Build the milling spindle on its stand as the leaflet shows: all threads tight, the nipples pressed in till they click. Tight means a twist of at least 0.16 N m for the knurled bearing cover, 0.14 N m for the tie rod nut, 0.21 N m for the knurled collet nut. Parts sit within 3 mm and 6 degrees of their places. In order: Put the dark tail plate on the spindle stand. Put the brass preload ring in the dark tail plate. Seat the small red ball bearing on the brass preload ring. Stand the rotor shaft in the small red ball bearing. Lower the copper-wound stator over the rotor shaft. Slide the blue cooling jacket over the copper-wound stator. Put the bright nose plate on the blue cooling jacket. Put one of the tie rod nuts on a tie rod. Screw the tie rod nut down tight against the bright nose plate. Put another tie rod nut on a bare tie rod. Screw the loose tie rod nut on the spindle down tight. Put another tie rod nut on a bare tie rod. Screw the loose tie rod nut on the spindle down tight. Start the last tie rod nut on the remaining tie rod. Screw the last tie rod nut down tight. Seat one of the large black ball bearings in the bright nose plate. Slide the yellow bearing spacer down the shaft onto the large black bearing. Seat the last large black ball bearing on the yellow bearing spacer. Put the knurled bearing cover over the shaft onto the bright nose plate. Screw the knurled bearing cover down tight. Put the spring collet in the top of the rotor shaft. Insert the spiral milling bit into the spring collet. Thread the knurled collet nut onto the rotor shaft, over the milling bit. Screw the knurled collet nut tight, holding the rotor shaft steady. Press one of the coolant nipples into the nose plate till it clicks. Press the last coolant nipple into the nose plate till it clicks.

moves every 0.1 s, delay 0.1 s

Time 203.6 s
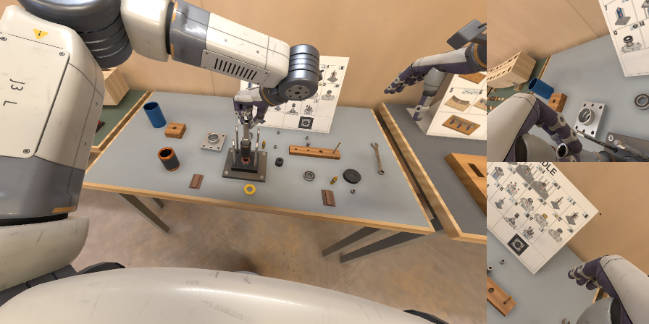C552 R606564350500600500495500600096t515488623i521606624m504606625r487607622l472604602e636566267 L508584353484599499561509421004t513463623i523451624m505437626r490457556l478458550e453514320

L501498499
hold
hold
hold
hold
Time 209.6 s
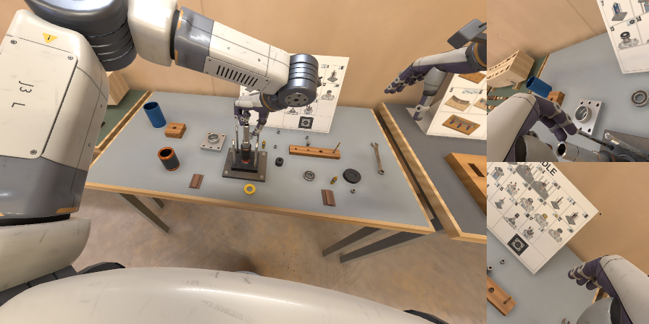C552 R606564350500600500495500600096t515488623i521606624m504606625r487607622l472604602e636566267 L509587352484599499561509421039t515480625i524426625m507426625r490459564l478461557e454515320

Lr500500502l500500502
hold
Lr500501501
hold
L500497500
L500494500
L500489500
L500484500
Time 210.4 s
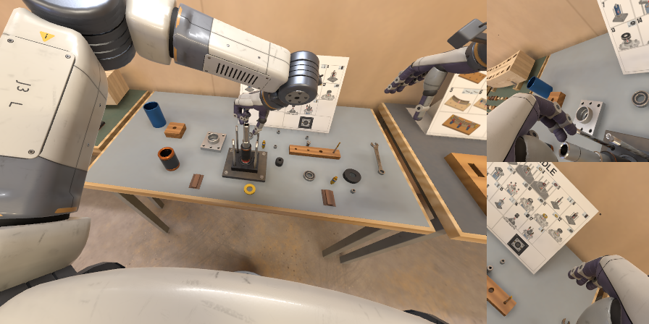C552 R606564350500600500495500600096t515488623i521606624m504606625r487607622l472604602e636566267 L509586352484599499561509421039t515480625i524426625m507426625r490460566l478461559e454515320

L500477500e497487494
L500474500e497486493
L500476500e497488494
L500483500e498493496
L500491500e499495497
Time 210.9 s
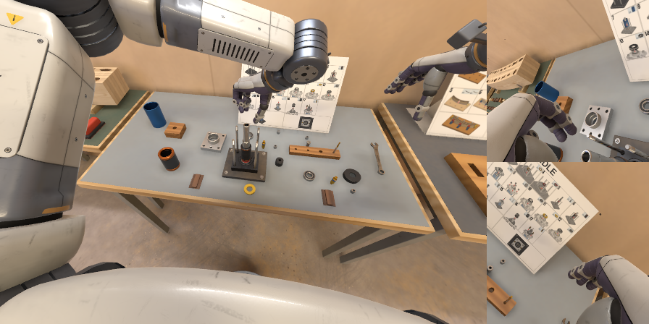C552 R606564350500600500495500600096t515488623i521606624m504606625r487607622l472604602e636566267 L509574352484599499561509421039t515480625i524426625m507426625r490460566l478461559e453509318

hold
L500500500
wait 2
Lt500503500i500495501m500498500r500500501
Lt500513501i499487502m499490502r500502511l501502505
Lt500524501i498476501m499479502r498487541l501500526
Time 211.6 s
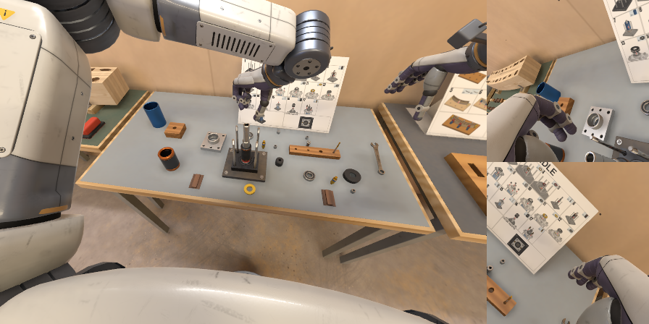C552 R606564350500600500495500600096t515488623i521606624m504606625r487607622l472604602e636566267 L509573352484599499561509421042t515481625i524423626m507425625r490460567l478461560e453508317

Lt500527498i497477498m498474500r497454553l497477546
Lt500519497i498484497m498479498r497436539l492441538
Li499491497m499488498r499448513l492438515
Li500496499r501478500l496463497
Lm500498500r501491498l501488495
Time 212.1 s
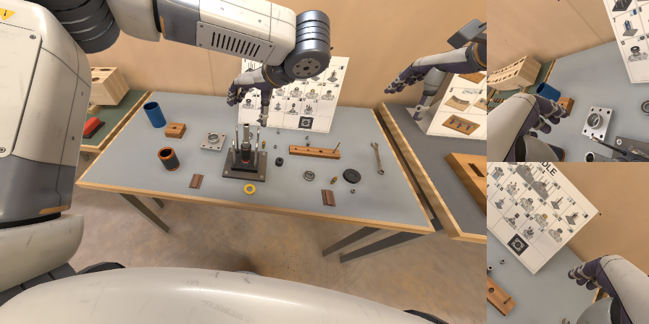C552 R606564350500600500495500600096t515488623i521606624m504606625r487607622l472604602e636566267 L509573352484599499561509421096t515511623i521395624m504395625r487399623l471404606e453508317

L499500501500500499500t500495501i500508501m500506500r500504499l501504502
L496498505501501497500t500489501i500512501m500512500r500510499l500505502
L491497511503503495500t500485501i500514501m500512500r500512500l500505502
L482498519505506492500t500492500i500505500m500510500r500505500l500503501
L474501526506509489500t500496500i500504500m500505500r500504500l500502501
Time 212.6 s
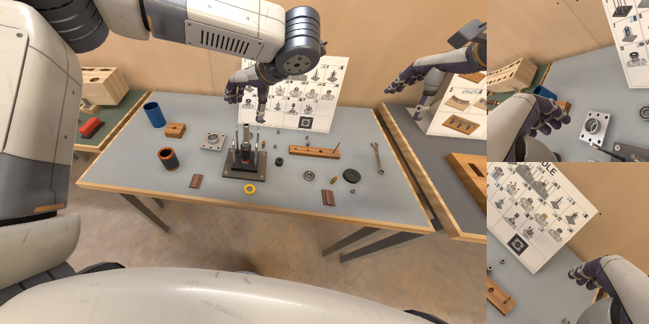C552 R606564350500600500495500600096t515488623i521606624m504606625r487607622l472604602e636566267 L506572356489599503559509419077t515499625i521408626m504406625r488407621l472407607e449508317

L468506530507510487500t500497500m500501500
L465510531507510486500t500490500i500505500m500501500e439515494
L463513529507511485500t500497500i500501500e437520490
L462514527507511484500t500502500e437525486
L460516524506511484500i500498500e437530481
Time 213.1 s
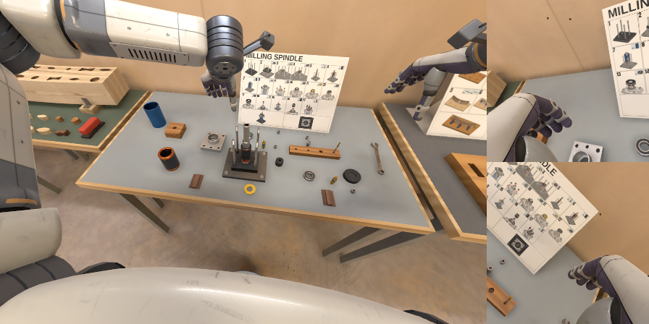C552 R606564350500600500495500600096t515488623i521606624m504606625r487607622l472604602e636566267 L490577371514598514544506411066t515492625i521412626m504410625r488410621l472408608e420514315

L459518521505511484500e442533477
L458519518505511484500e445535472
L457520515505510484500e449536468
L456521512504510484500e456533466
L457522508502511483500e463529466
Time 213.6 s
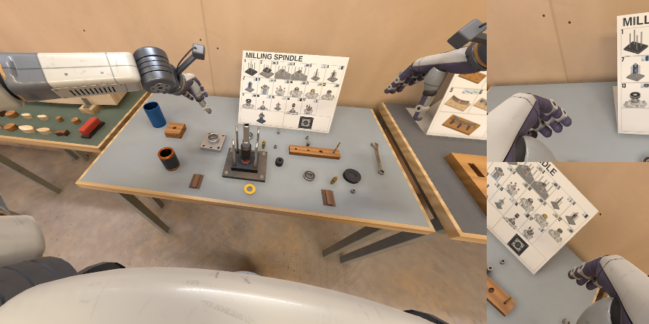C552 R606564350500600500495500600096t515488623i521606624m504606625r487607622l472604602e636566267 L469586381544588517528504404070t515496625i521411626m504410625r488410621l472408608e390531302

L458522504502511484500e470523467
L460521501502510485500
L464519499501509486500
L468517498500508487500e486526481
Re500498500 L470516496500507489500e488532482
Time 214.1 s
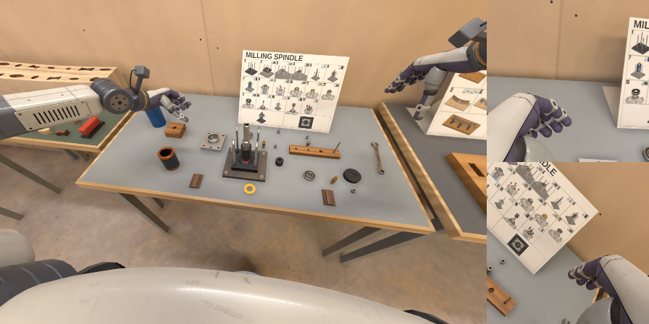C552 R606563350500600500495500600096t515488623i521606624m504606625r487607622l472604602e636566267 L450596381569572508510502401070t515496625i521411626m504410625r488410621l472408608e376543286

L471517493500507489500
L471517490500508488500
L471517488500509488500
L469519484499510486500
L469520481499511485500e499523491
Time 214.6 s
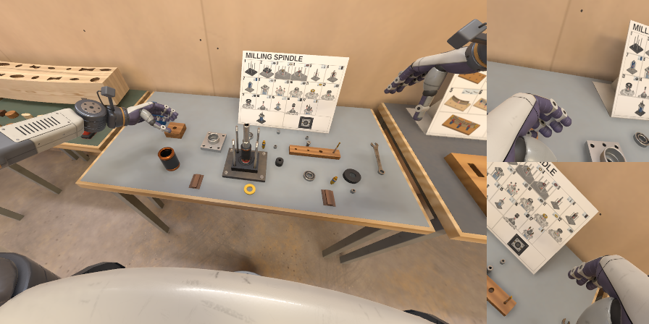C552 R606564350500600500495500600096t515488623i521606624m504606625r487607622l472604602e636566267 L435604376582557497496500400070t515496625i521411626m504410625r488410621l472408608e372557278

L473518481499510486500e501528492
L478516482498508488500e503530493
L481516481498508489500e504528494
L482517477497508488500e505528494
L484518475497509488500e507529495
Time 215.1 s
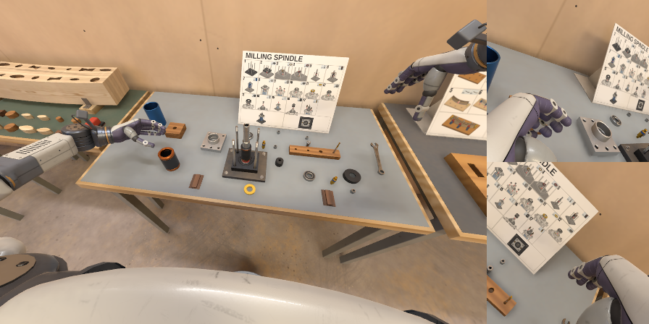C552 R606564350500600500495500600096t515488623i521606624m504606625r487607622l472604602e636566267 L422613365591536482480501402070t515496625i521411626m504410625r488410621l472408608e372570274

L489515477497508490500e506523496
L495511483498506493500e505516498
L499505491499503496500
hold
hold
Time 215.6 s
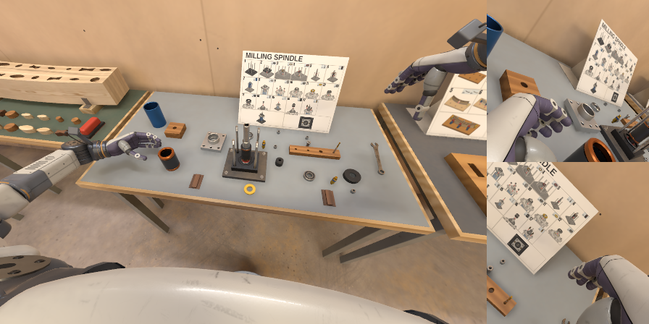C552 R606564350500600500495500600096t515488623i521606624m504606625r487607622l472604602e636566267 L419618356593523472471500404070t515496625i521411626m504410625r488410621l472408608e375581272

hold
hold
hold
L500500501
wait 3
L506502498
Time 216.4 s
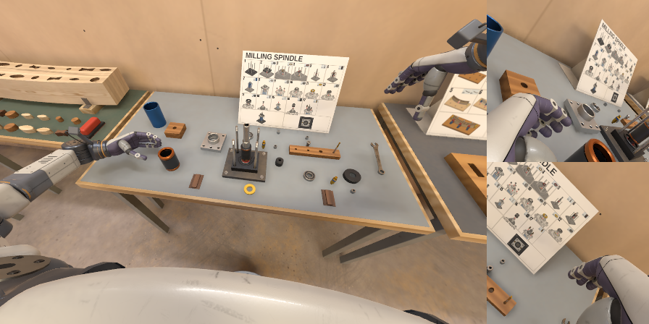C552 R606564350500600500495500600096t515488623i521606624m504606625r487607622l472604602e636566267 L419618356593523472471500404070t515496625i521411626m504410625r488410621l472408608e375581272

L512503496
L518504494e499506493
L522505493e500510491
L523507493e501510491
L519505494e502510493
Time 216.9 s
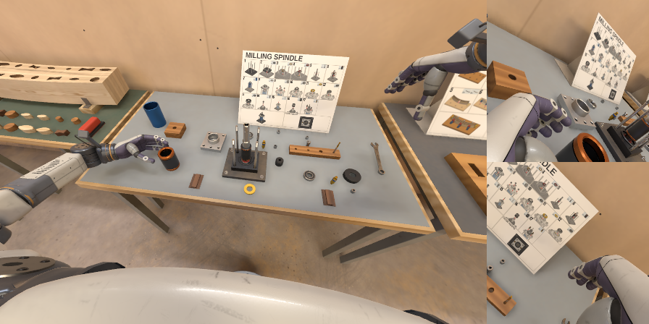C552 R606564350500600500495500600096t515488623i521606624m504606625r487607622l472604602e636566267 L427620354593523471471500404070t515496625i521411626m504410625r488410621l472408608e375583269

L513503496e502508494
L507502497e501505496
L503501499e501503499
hold
hold
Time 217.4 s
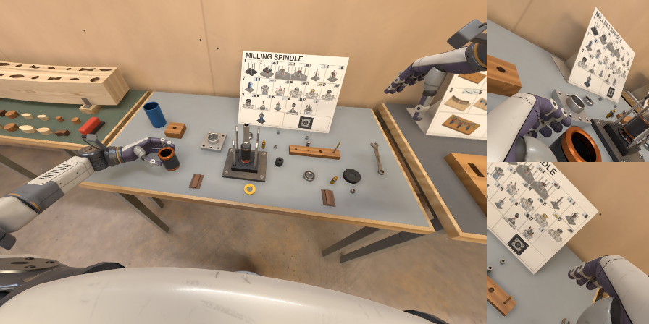C552 R606564350500600500495500600096t515488623i521606624m504606625r487607622l472604602e636566267 L432621352593523472471500404070t515496625i521411626m504410625r488410621l472408608e375586266

hold
Lt500496500i500504500m500505500r500505500l500505501
hold
Lt500496500i500504500m500505500r500505500l500505500
Lt500496500i500504500m500505500r500505500l500505500
Lt500496500i500505500m500505500r500505500l500504500
Lt500496500m500505500r500505500l500505500
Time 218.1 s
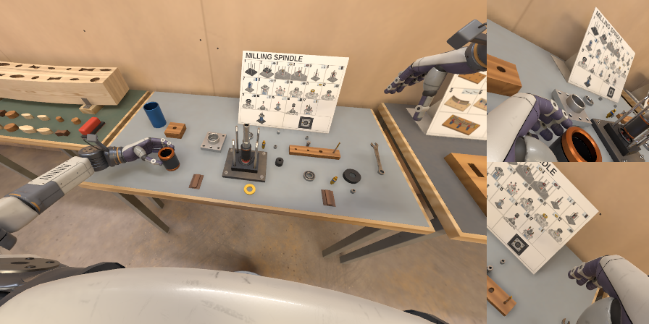C552 R606564350500600500495500600096t515488623i521606624m504606625r487607622l472604602e636566267 L432621352593523471471500404060t515491625i521416626m504417625r488416621l473416609e375586266

Lt500496500i500505500m500505500r500505500l500505500
Lt500501500i500505500m500505500r500505500l500505500
Li500505500m499500500r500505500l500505500
Lt500494499i500503499m500502499r500504500l500503500
Lt501479497i500509498m500505498
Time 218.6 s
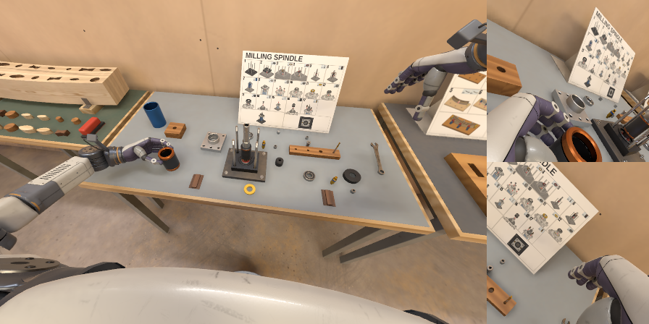C552 R606564350500600500495500600096t515488623i521606624m504606625r487607622l472604602e636566267 L432621352593523472471500404054t515490625i521422626m504421626r488425621l472424609e375586266

Lt502467493i500516497m500509498r500504499
Lt503464492i499519497m500510498r500505499
Lt503464491i499520496m500512497l500501500
Lt503464491i499521496l500502500
Lm500512497
L500500500499500500500
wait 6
L500497500
L500493500e499501498
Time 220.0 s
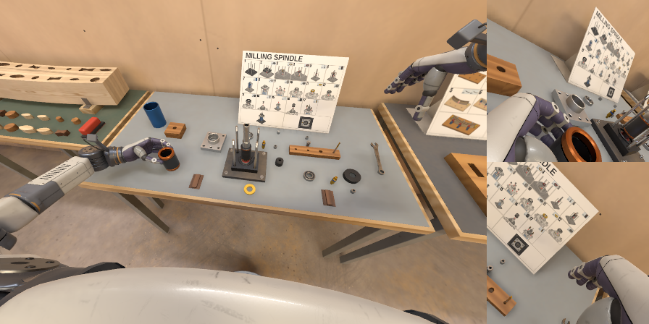C552 R606564350500600500495500600096t515488623i521606624m504606625r487607622l472604602e636566267 L432621352593523471471500404049t515487624i520423625m504423625r488425621l472427609e375586266

L500485500e498500495
L500476500e497497495
L500475500e497496495
L500479500e499499496
L500488500
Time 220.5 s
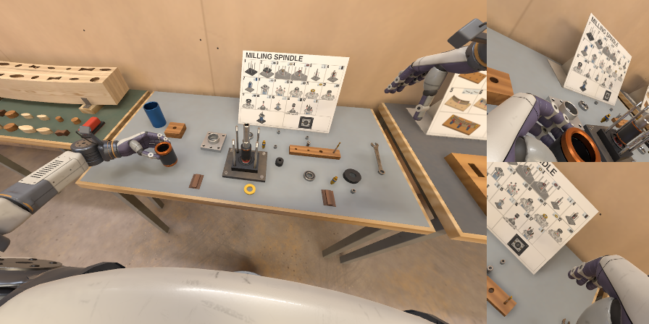C552 R606564350500600500495500600096t515488623i521606624m504606625r487607622l472604602e636566267 L432613352593523471471500404049t514487624i520423625m503423625r487425621l472427609e374586264

L500494500
hold
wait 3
L500497499
hold
hold
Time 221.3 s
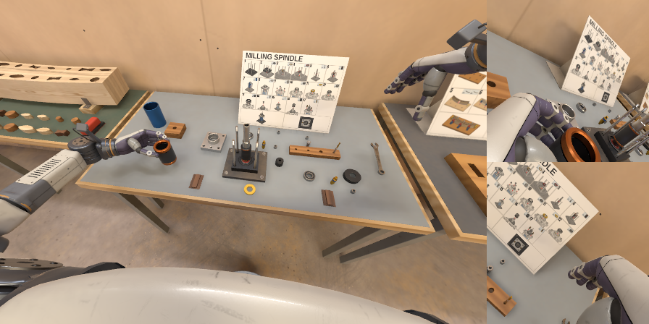C552 R606564350500600500495500600096t515488623i521606624m504606625r487607622l472604602e636566266 L432611352593523471471500404049t514487624i520423625m503423625r487425621l472427609e374586263

hold
L502491500500502500500t506463490r500505499e501503501
L506482500500504499500e503505503
L513471501500506499500e505506506
L519464501500507500500e505503511
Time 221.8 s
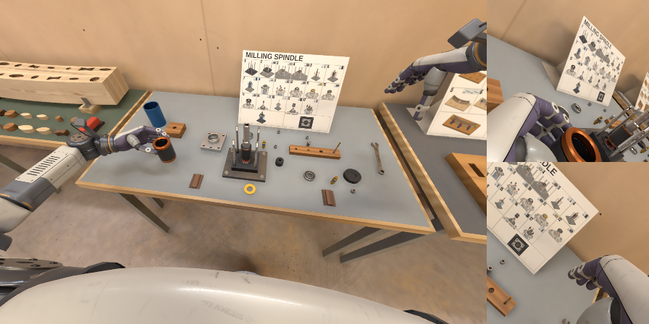C552 R606564350500600500495500600096t515488623i521606624m504606625r487607622l472604602e636566267 L433607352592522468467500406049t515486624i520423626m503423625r487425621l472427609e375586264

L527460502500509500500e505499516
L533460502500510500500
L539462502500510499500
L541465502500510499500
L543468502500510499500
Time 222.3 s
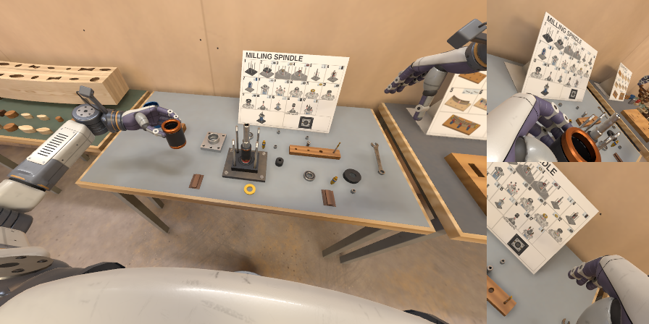C552 R606564350500600500495500600096t515488623i521606624m504606625r487607622l472604602e636566267 L449587353585522453452500412049t515486624i520423626m503423625r487426621l472427609e378587273

L544471502500510500500
L545473502500510500500
L546473502500510500500t503464490e524499534
L548475502500510499500e527497535
L548477502500509499500
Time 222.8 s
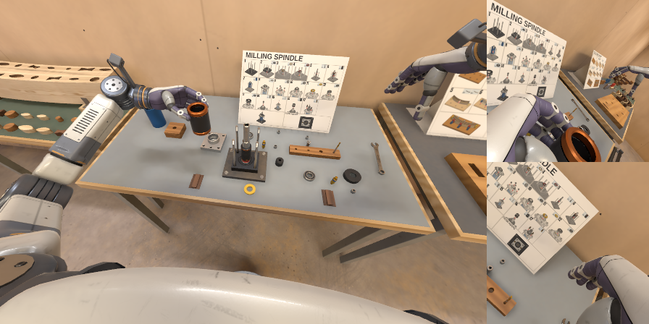C552 R606564350500600500495500600096t515488623i521606624m504606625r487607622l472604602e636566267 L473573353575522437436500423049t514486624i520423626m503423625r487425621l472427609e390588291

L549480502499509500500
L549483501499509500500
L548488501500509500500
L543494501500509500500
L532500501500507500500
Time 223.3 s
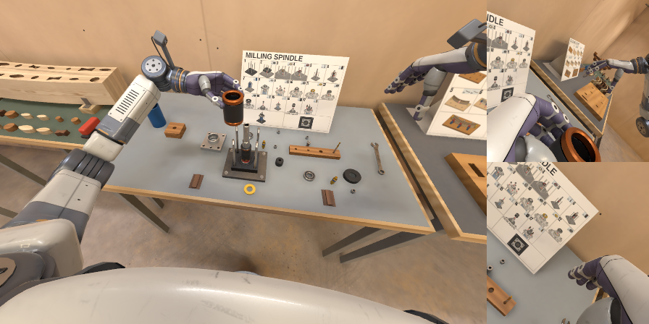C552 R606564350500600500495500600096t515488623i521606624m504606625r487607622l472604602e636566267 L498565354563521425423500436049t514486624i520423626m503423625r487425621l472427609e407587308

L520502501500504499500
L509501500
hold
hold
hold
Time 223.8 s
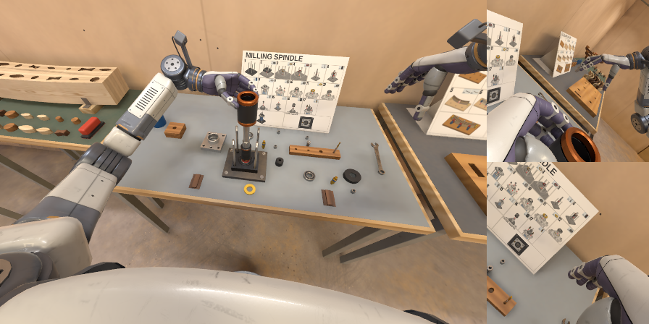C552 R606564350500600500495500600096t515488623i521606624m504606625r487607622l472604602e636566267 L505566355559521422420500440049t514486624i520423626m503422625r487425621l472427609e417587313

L499503499
L499509499
L499519499
L499526500e499509494
L500532500e500511493
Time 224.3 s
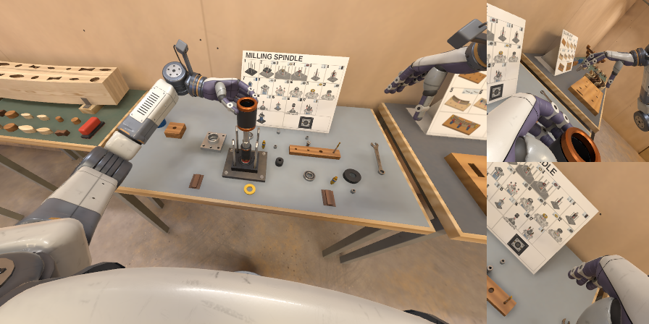C552 R606564350500600500495500600096t515488623i521606624m504606625r487607622l472604602e636566267 L505572354559521422420500440049t514486624i520423626m503422625r487425621l472427609e416589312

L500532500e501512493
L500533499e502513493
L500529499e503511494
L500522499e503508496
L500514499e502505498
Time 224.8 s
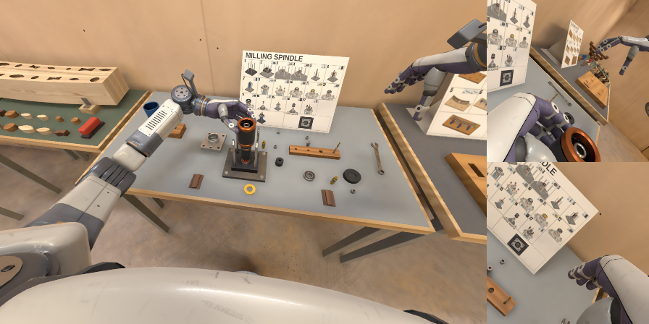C552 R606564350500600500495500600096t515488623i521606624m504606625r487607622l472604602e636566267 L505590354559521422420500440049t514486624i520423626m503422625r487425621l472427609e417596308

L500509500e501503499
L500510500e501503499
L500512500e502504498
L500515499e503505497
L500518499e503506497
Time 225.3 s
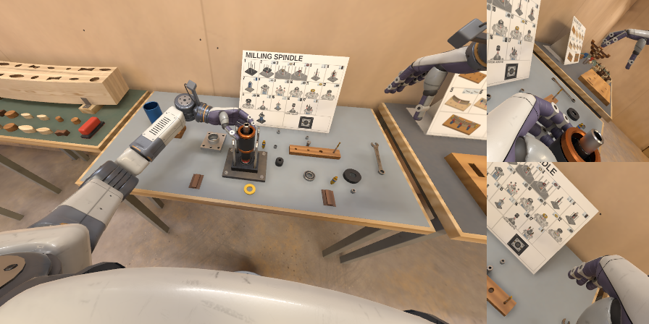C552 R606564350500600500495500600096t515488623i521606624m504606625r487607622l472604602e636566267 L505596354559521422420500440049t514486624i520423626m503422625r487425621l472427609e418598307

L500520499e504507497
L500521500e505507497
L500520500e505505498
L500516500e503504499
L500512499e503503499
